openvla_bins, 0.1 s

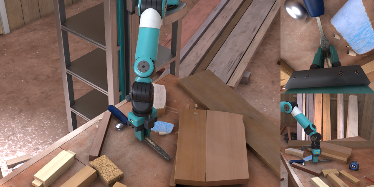R 8 144 1674, 0 80 59, 78 -37 50, 21. Camera 1137, 0 -80 -60

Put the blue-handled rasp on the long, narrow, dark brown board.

128 117 120 128 128 128 0
